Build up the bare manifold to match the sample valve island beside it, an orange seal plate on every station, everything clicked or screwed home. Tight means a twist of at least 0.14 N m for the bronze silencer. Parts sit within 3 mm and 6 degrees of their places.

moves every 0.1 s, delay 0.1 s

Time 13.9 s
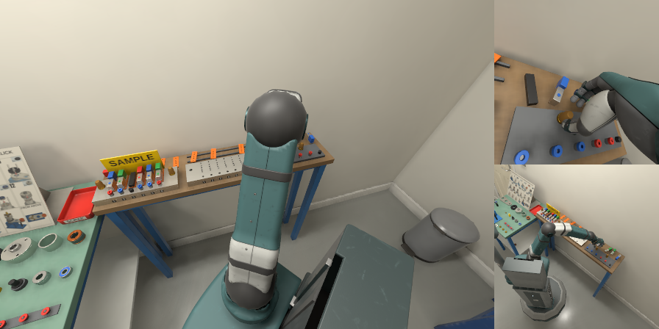C544 R535634422500600500528500596037t515521624i524572625m506573625e510541318 E447544

hold
R501507499
R502513498499499499500
R502515499
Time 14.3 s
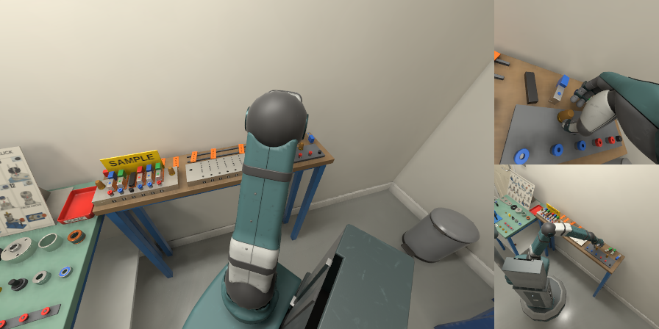C544 R536636422500600500527500596037t515521624i524572625m506573625e510541318 E447544

R501513500500500500500
R500508500
hold
hold
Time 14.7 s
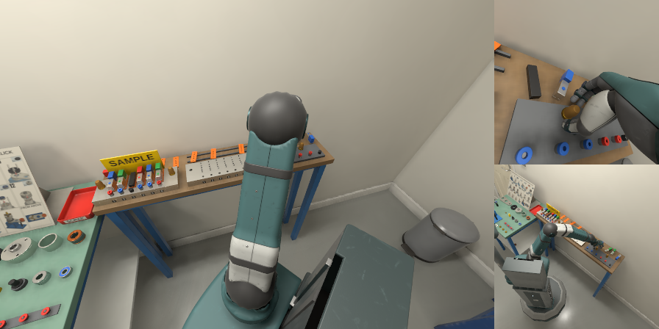C544 R536640422500600500527500596037t515521624i524572625m506573625e511542320 E447544

Rt500504500i500496500m500496500
hold
Rt500504500i500496500m500496500
Rt500504500i500496500m500496500
Ri500496500m500496500
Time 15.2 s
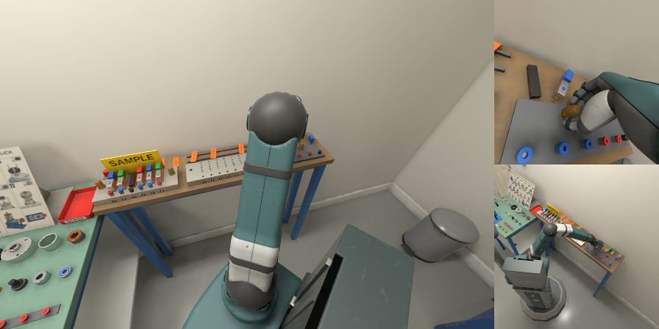C544 R536640422500600500527500596028t515525624i524568625m506569625e511542320 E447544

Rt500503500i500496500m500496500
Rt500504500i500496500m500496500
Ri500496500m500496500
Rt500504500i500495500m500496500
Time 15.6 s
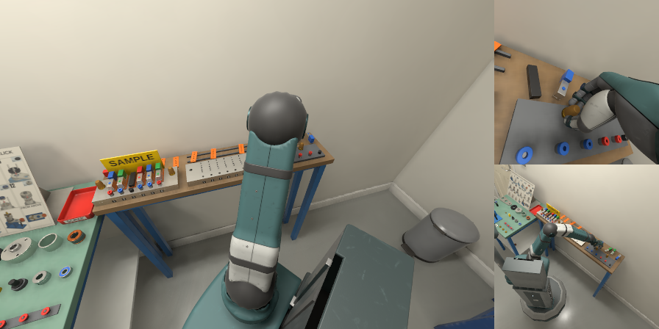C544 R536640422500600500527500596019t515529624i524563625m506564625e511542320 E447544

Rt500504500i500495500m500496500
Rt500499500i500501500m500496500
Rt500501500i500498500m501500500
Rt500506499i499497499m500499499
Rt500510498i499495499m500498499
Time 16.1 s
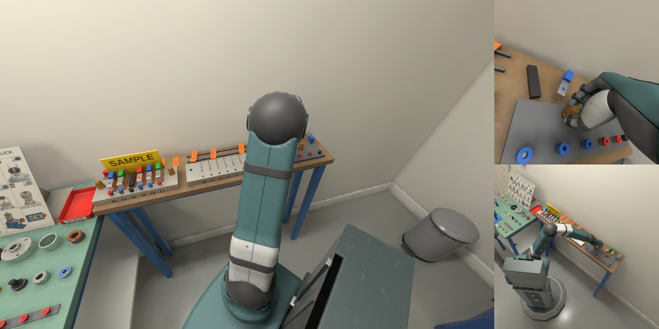C544 R536640422500600500527500596017t515529625i524561626m506560625e511542320 E447544

Rt500509498
Ri499495499m500496499
Rt501508498
hold
hold
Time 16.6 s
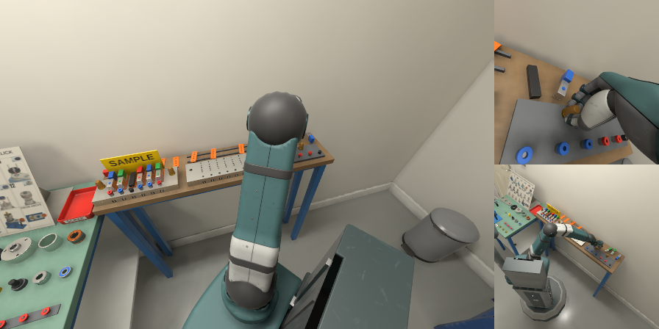C544 R536640422500600500527500596014t515531625i524560626m506560625e511542320 E447544

R499487499
R496474498500499500500
R483470493500497500500
R468476487500494500500
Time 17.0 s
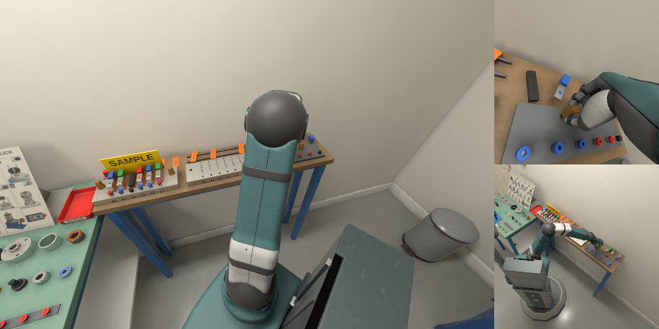C544 R535634421500600500526500597014t515531625i524560626m506560625e510541318 E447544

R453486482500491500500
R445494479500489500500t501509497i500494498
R445499479500489500500t502510497m500496498
R449501481499490500500t502511497i499493498m499495498
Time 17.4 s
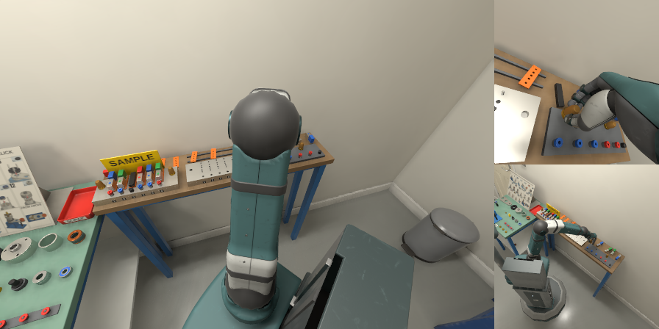C544 R516629413501600500513499599014t515531624i524560626m507560625e505536307 E447544

R462505486499492501500
R476509492
R488509497500498501500m500496498
R494506499500499500500
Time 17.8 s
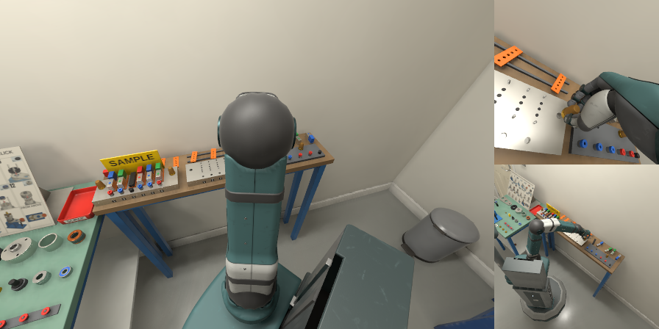C544 R503631408501600500504500600013t516531624i524560626m506559625e501535302 E447544

R498502500
hold
hold
R501502500501504503500
R502504499502507505500
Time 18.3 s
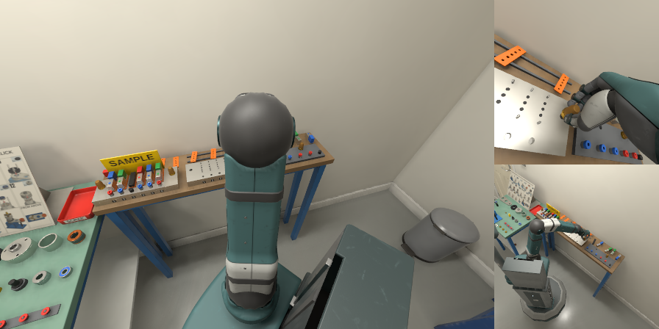C544 R502632408501600500503500600013t516531624i524560626m506560625e501535303 E447544

R502505499
R501503500
R500504500
R500504500
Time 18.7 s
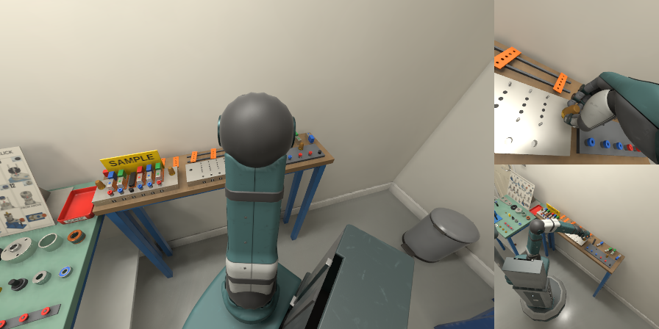C544 R502634408496600502510498600013t516531624i524560626m506560625e501535303 E447544

R500503500
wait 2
Rt500506499i499497499m500498500
Rt499500500i500499500m500499500
Rt500498500i500502500m500502500
Rt500496500i500504500m500504500
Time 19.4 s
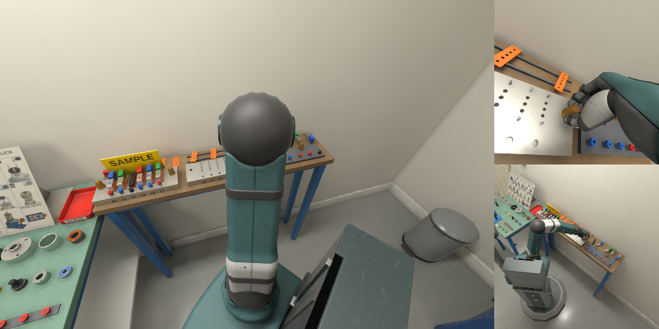C544 R502635408497600502510498600015t516530625i524560626m506560625e501535304 E447544

Rt500490499i501513499m500512499
Rt500489499i500513499m500512500
Rt500494499i500509499
Rt500499500i499502500
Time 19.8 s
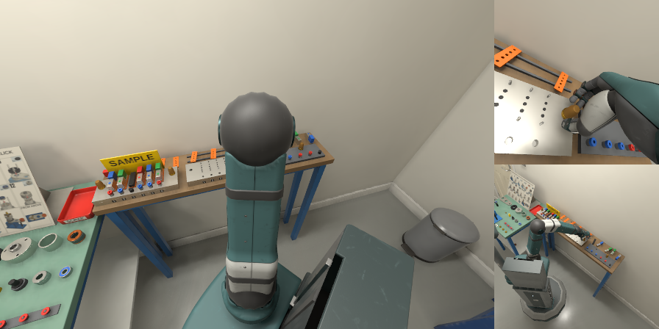C544 R502635408497600502510498600037t515520624i524572625m506571625e501535304 E447544

hold
hold
R499499500498494496500
R497498501494481488500
R496497501492473483500
